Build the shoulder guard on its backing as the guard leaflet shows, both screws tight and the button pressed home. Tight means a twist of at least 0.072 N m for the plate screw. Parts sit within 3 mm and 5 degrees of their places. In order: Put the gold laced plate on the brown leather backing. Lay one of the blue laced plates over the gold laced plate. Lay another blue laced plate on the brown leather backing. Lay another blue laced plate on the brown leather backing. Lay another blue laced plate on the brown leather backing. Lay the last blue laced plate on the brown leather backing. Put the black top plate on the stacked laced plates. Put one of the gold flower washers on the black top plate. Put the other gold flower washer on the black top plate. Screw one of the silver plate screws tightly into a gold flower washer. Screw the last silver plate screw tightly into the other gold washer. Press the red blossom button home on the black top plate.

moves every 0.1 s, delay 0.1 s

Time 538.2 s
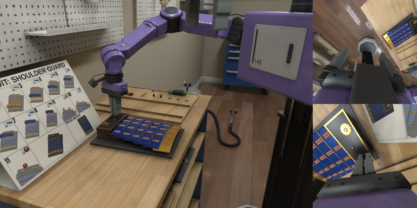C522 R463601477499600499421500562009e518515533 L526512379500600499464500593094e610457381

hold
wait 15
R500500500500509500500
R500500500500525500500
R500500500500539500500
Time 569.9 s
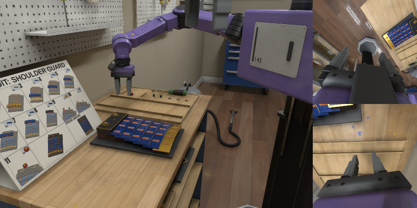C522 R466594520500600499402500521041e534512561 L526512380500600499464500593094e610455381

R502504548500504500500
R502507549
R500508550501503500500
R499508550501503500500
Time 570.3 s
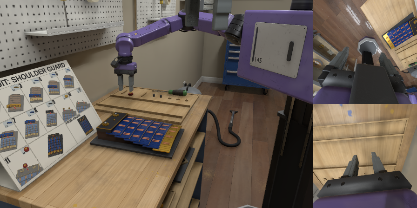C522 R467596537500600498403500526041e541516568 L526512380500600499464500593094e610455381

R499509549501504500500
R501510547500504500500
R503511546500504500500
R503512544500503500500
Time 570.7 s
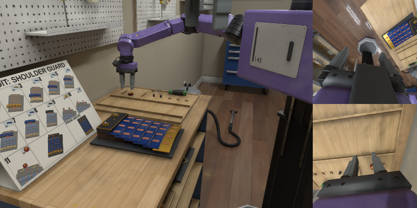C522 R466599555500600499405500530041e545519571 L526512379500600499464500593094e610455381

R503513541501503500500
R503516535
R503517528501502500500
R502516521
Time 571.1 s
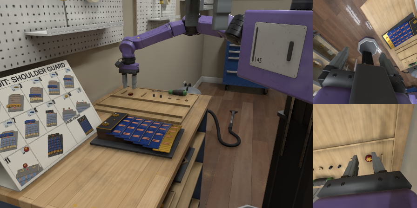C522 R467604570500600499406501534041e547521572 L526512380500600499464500593094e610455381

R501514515
R501509509
hold
hold
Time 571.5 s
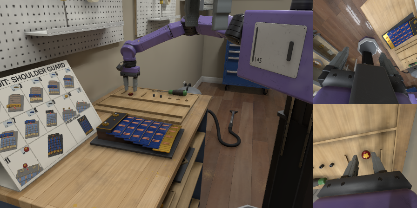C522 R468609576500600499406501534041e545522571 L526512380500600499464500593094e610455381

hold
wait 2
R499501500
R498503501
R498505501
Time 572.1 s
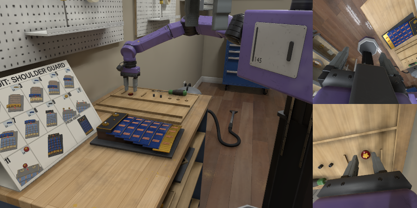C522 R468609576500600499406500534041e545522571 L526512380500600499464500593094e610455381

R498506501
R499506501
R499506500
R500506500
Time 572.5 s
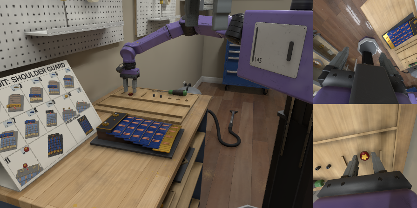C522 R467612577500600499406500534041e543522570 L526512380500600499464500593094e610455381

R500506500
R500505501
R500504500
hold
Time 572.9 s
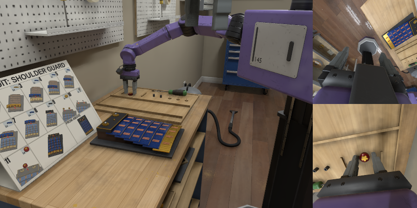C522 R467614577500600499406500534041e542522569 L526512379500600499464500593094e610455381

hold
hold
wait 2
R500500500500500500478
hold
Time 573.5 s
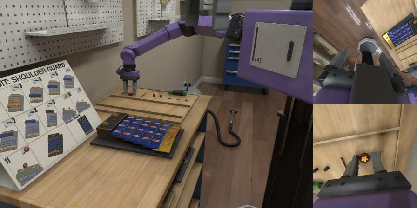C522 R467614577500600499406500534041e542522569 L526512380500600499464500593094e610455381

hold
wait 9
R500491501
R500481500
R500470496
